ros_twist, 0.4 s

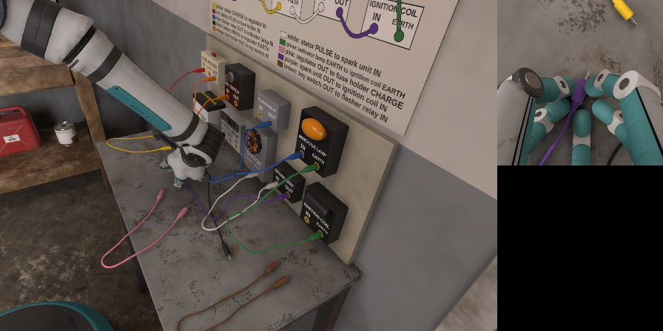R 593 -106 20, 17 66 -73, 86 -46 -21, 23, tips 0 -21 146, 20 -6 147, 12 17 147, -8 15 145, -16 -8 145. Base. Camera 217 -711 553, 59 55 -59, 71 -70 5

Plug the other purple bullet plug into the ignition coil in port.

twist: {linear: {x: -0.001, y: 0.000, z: -0.001}, angular: {x: 0.00, y: 0.00, z: 0.00}}
gripper: {position: 0.029}
thumb: {thumb_x: 0.000, thumb_y: 0.000, thumb_z: 0.000}
index: {index_x: 0.000, index_y: 0.000, index_z: 0.000}
middle: {middle_x: 0.000, middle_y: 0.000, middle_z: 0.000}
ring: {ring_x: -0.007, ring_y: 0.003, ring_z: 0.003}
little: {little_x: -0.009, little_y: 0.004, little_z: 0.004}
cmd_vel: {linear: {x: 0.000, y: 0.000}, angular: {z: 0.000}}
